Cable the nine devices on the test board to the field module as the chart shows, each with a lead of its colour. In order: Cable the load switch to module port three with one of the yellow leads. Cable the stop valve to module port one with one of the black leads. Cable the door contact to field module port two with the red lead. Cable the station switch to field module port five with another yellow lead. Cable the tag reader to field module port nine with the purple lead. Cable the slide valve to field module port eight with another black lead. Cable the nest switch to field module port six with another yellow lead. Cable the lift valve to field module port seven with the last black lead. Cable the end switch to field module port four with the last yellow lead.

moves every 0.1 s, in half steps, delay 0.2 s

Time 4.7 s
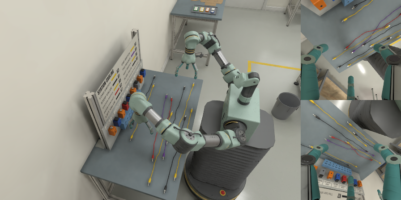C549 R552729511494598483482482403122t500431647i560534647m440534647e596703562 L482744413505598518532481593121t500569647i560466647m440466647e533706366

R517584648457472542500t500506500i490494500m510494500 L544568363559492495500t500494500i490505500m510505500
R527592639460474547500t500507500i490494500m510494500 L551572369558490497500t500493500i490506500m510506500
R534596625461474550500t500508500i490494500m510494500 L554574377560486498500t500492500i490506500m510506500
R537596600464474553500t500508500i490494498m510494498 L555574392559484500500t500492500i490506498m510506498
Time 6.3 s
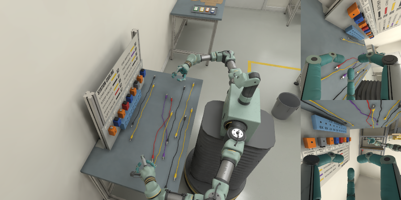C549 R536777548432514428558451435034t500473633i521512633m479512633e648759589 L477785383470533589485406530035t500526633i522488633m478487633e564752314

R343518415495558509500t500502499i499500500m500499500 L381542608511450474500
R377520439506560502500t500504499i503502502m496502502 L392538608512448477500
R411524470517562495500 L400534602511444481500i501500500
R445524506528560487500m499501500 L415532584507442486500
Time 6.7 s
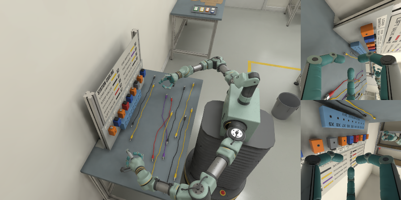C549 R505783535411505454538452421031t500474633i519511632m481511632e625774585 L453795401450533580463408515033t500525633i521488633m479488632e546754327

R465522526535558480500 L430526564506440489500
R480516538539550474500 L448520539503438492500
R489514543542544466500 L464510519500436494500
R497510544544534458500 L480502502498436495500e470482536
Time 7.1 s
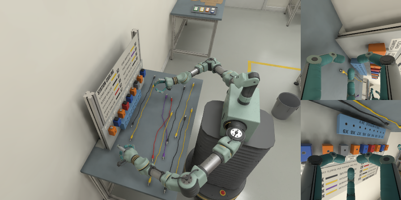C549 R498787538403516482511462408032t500476633i521512633m480512632e617772584 L441800410432535565454411500033t500525632i521488633m478488632e538755335

R502512541545528452500 L495498490494438494500
R510514538544520448500 L509494486493438491500
R513518534543514445500e445422483 L523492489489440488500
R516520533540510442500 L535492502488442481500
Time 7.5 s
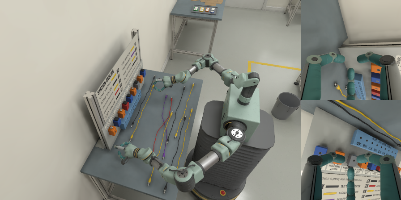C549 R497791546409541509485489402031t500476633i521512633m480512632e606759582 L437802409415539534453413482033t500525632i521488633m478488632e533752341

R516522533538508439500 L547496517485444476500
R514528533537506439500 L555502536484448469500
R511532534537504439500 L560506553481452464500
R506536536535504438500 L557510571478456460500
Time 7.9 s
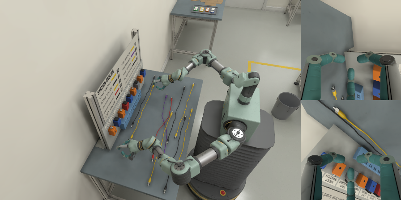C549 R499795551424561523481513403032t500476633i521512633m480512632e601750580 L441802409413549508451417474033t500525632i521488633m478488632e530748347

R501540539533506437500 L553514585476456460500
R492544542533508437500 L541520599477454464500
R483550543532512439500 L531526611480450467500
R473556546532516439500 L522536623485446476500
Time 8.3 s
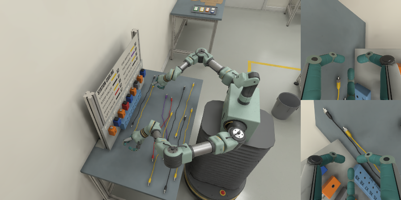C549 R500803559453578540489540409032t500476633i521512633m480512632e587742571 L451806420429567477440426469033t500525632i521488633m478488632e519741372

R471562547533520444500 L517544627491444482500
R471560545533522450500 L514550615499446491500
R475554540530522458500 L513552596503450497500
R483538530525520471500 L513542566504462499500
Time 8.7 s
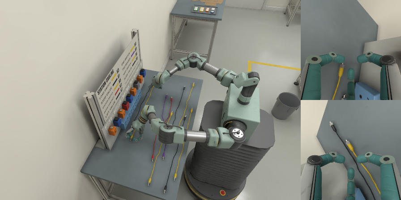C549 R496813567484580558497558419032t500476633i521512633m480512632e570745556 L454813439448572454443431456033t500525632i521488633m478488632e517745407

R491524518517516481500 L511532540504474501500
R499512508 L509516518503486503500
R503502503506504496500
hold
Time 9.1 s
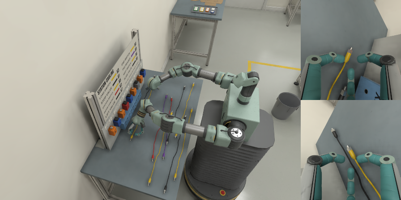C549 R494818571500574567498567426032t500476633i521512633m480512632e562752544 L456819447457573447452432445033t500525632i521488633m478488632e520752422

L504498499500500500500
hold
hold
hold
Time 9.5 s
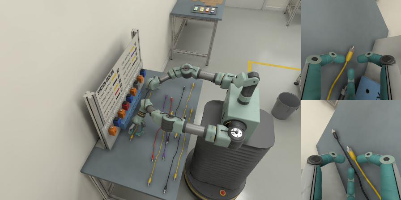C549 R494818572502573568498568427032t500476633i521512633m480512632e561753542 L456820448457573447453432444033t500525632i521488633m478488632e521754424

hold
L503494497
R506494496 L504492495
R508492496 L506492494
hold
R505494498
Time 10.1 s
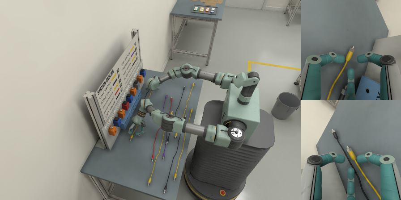C549 R494818572502573568498568427032t500476633i521512633m480512632e561753542 L456819448457573447453432444033t500525632i521488633m478488632e521753424

hold
hold
R505504510 L493502489
R505510521 L488506481
R508524532 L482518474
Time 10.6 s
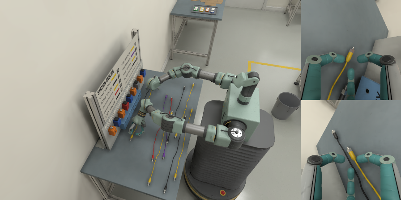C549 R495818572501573568498568427032t500476633i521512633m480512632e561753542 L456819448457573447453432444033t500525632i521488633m478488632e520753423

R508532531 L483526475
R507530522 L488528479
R506524513 L495522485
R505512504
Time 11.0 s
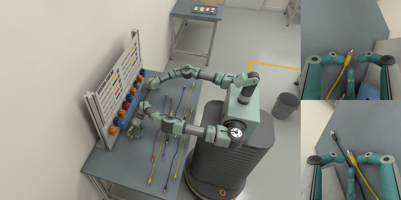C549 R495822576502573568498568427032t500476633i521512633m480512632e561756543 L453822444457573447453432444033t500525632i521488633m478488632e520755423

R506508502500502500500m499501501
L503502499
Rt500504500i496498500m502500502 Lt500496500i496502500m504501500
Rt500505500i495498500m503499501 Lt500495500
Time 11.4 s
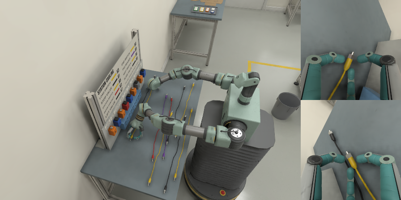C549 R495824577501574568498568426030t500476633i521511633m480510631e562758543 L453824443457573447453432444033t500525632i521488632m478488632e520757422

Rt500505500 Li495502500m504501500
R506506502t500504500i495498500m504500501 Lt500497500i495502500m504501500
Rt500504500i495498500m504500501 Lt500497500i496502500m504501500
Rt500504500i495498500m504500501 Lt500497500i496502500m504501500
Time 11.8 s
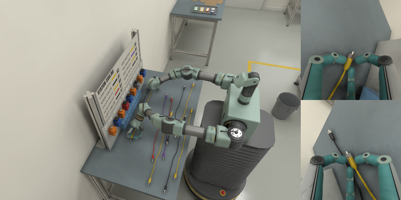C549 R495824577501574567497567426022t500481633i517508633m482508631e561758543 L453825443457573447453432444024t500520632i517491632m482490632e520758422

Rt500504500i495498500m504500501 Lt500496500i496502500m504501501
Rt500504500i499501500m500503501 Lt500496500i499499500m500499501
Rt500504500m500503500 Lt500496500
Rt500504500 Lt500496500
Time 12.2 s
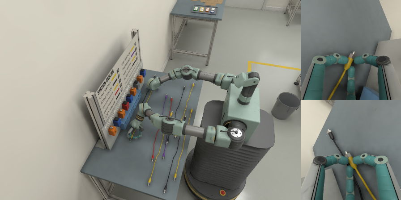C549 R495824577501574567497567426014t500486633i513506633m484506633e561758543 L453825443457573447453432444017t500516632i514493633m484492633e520758422

Rt500505500 Lt500496500
Rt500500499i499500500 Lt500496500
Rt500502498i495497497m505500498 Lt500496500
Rt500503497i493496496m506499497 Lt500496500
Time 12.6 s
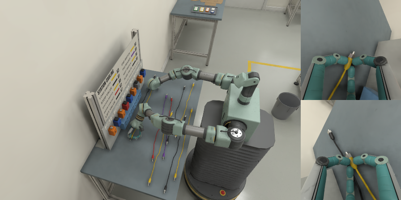C549 R495824577501574568497568426012t500490633i513507633m484507632e561758543 L453825443457573447453432444014t500511632i514492633m484492633e520758422

Rm507499498 Lt500501500i499500500m501499500
Rt500504498i492496495m508499497 Lt500499498i496503497m505502497
Rm508498496 Lt500498498i495504497m506503497
Rt500504498i491496494m509498495 Lt500497498i494503497
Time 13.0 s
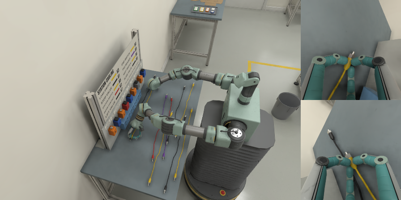C549 R495824577501574568497568426011t500491631i513506633m484506632e561758543 L453825443457573447453432444013t500509633i514492633m484492633e520758422

Ri490495493 Li493503496m506502497
Rt500504498i489495493m510497495 Lt500497498
Lt500497498i492504494m507503496
Lt500496498i491504493m508503495
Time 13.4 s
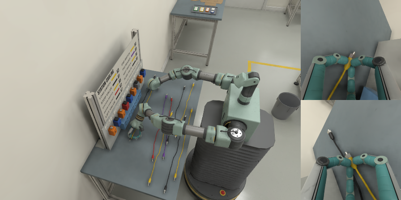C549 R495824577501574568497568426010t500492630i513506633m484506632e561758543 L453825443457573447453432444011t500508631i514493633m485493632e520758423

Li490505493m509503495
R509494499 L504492499m509504494
R515476495 L506482500
R519450481503494499500 L510466501502506501500
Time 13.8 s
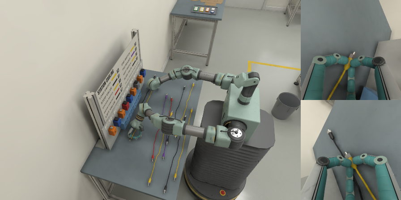C549 R495824577501574568497568426009t500493629i512506634m484506633e562758543 L453825443457573447453432444010t500507630i514493633m485493632e520758423

R525418460502482501500e522426540 L515448501501516503500t500498500i489505492e487452466
R523406434502470501500 L519434500501528504500
R518412409501460503500 L522430499498538506500
R505434391502456501500 L520430497498542506500
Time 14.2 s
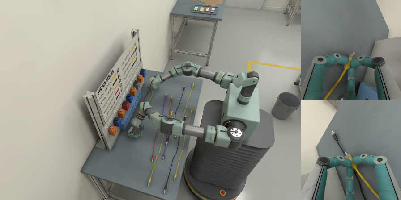C549 R497817574498573568501568427008t500494629i512506634m484506633e564753547 L454820444454573449451432446010t500507630i514493633m485493632e519754420

R491456382504452501500 L518430496498546506500m510503494
R480474378504452501500 L517430493501546504500
R476484377504452501500 L517430489501546504500
R475486374501452503500 L519430483501546504500
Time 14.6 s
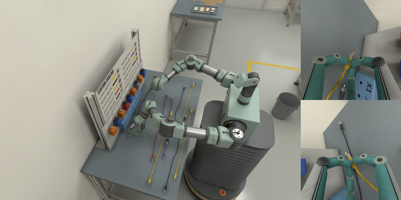C549 R497806557481572567518569430008t500494629i512506634m484506633e567741551 L456809444441571461442429459010t500507631i514493633m485493632e517743408

R476484375501452503500 L518430479498546506500
R477484373501450503500 L516432472498546506500
R477484373501450503500 L514434467498546506500
R475486372501450503500 L511438462500546506500
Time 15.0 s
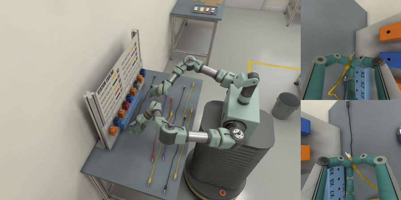C549 R492805537463571560535571439008t500494629i512506634m484506633e564739547 L458798443431569477436427476010t500507631i514493633m485493632e517735393

R472484375503452503500 L509440457500546506500t500498500i488504491m510502494
R470484375503452503500 L507444451500546506500
R471484377503452503500 L505446449498546506500
R472486375501450503500 L500450447498546506500e539502391
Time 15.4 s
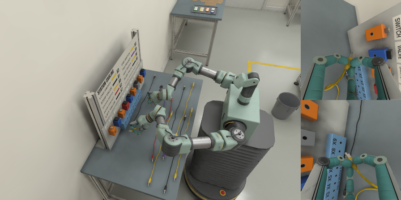C549 R487802514445569547551572453008t500494629i512506634m484506633e560739539 L460787436425566498434425495010t500507631i514493633m485493632e521732371

R474486376501450503500 L491454448498546506500
R469490379501450503500 L476462453500546506500
R463498383503450503500 L460476464500546506500
R449514399503454503500 L447490477500544506500
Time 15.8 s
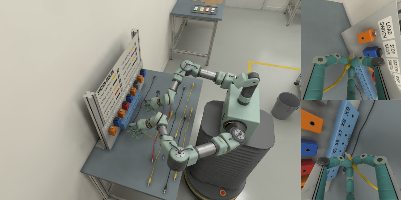C549 R482800496435568533560573467008t500494629i512506634m484506633e557740534 L459781429425564514437423510010t500507631i514493633m485493632e526732357

R432532423501460503500 L439504491498538506500
R419546452501470503500i489495492m511496493 L439512504498528506500
R417554483 L445518512499516504500
R431548503 L457516514t500499500i488504491
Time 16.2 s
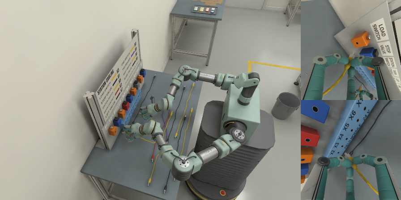C549 R473803479428567517565574484008t500494629i512506634m484506633e554745527 L450780426428562531443422525010t500507631i514493633m485493632e530735348

R449536512 L473512511
R471520511 L485506507
R487508508
Lm511502494
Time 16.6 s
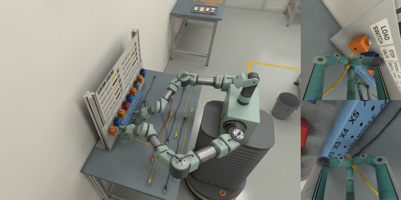C549 R461811478427567514566574488008t500494629i512506634m484506633e552753521 L443783428429562534445421528010t500507631i514493633m485493632e528738351

hold
hold
hold
hold
Li487503490
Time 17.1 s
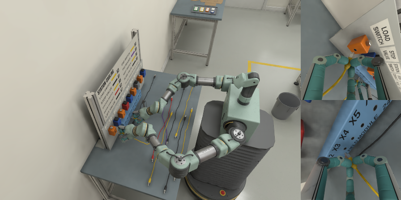C549 R460812479427567514566575488008t500494629i512506634m484506633e552755520 L442783428429561534445421528010t500507631i514493633m485493632e528738352

hold
Lt500500501
hold
hold
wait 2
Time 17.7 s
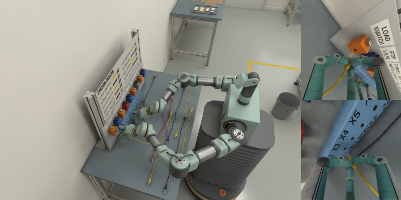C549 R460812479427567514566575488008t500494629i512506634m484506633e552755520 L442783428429561534445421528010t500507632i513493633m485493632e528738352

R503498503 L505496504
hold
L504496506t500499499
hold
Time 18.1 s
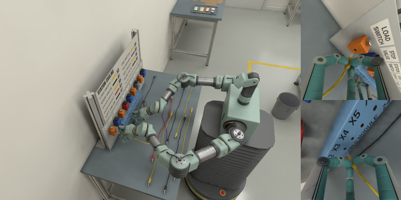C549 R460812479427567514565575488008t500494629i512506634m484506633e552755520 L442783428429561534445421527010t500508632i513492632m485493632e528738352

hold
hold
R500496506499500497500 L498498499501502503500
R495496509498502495500 L494498500502504507500
R492496510496502492500 L491498501503506510500
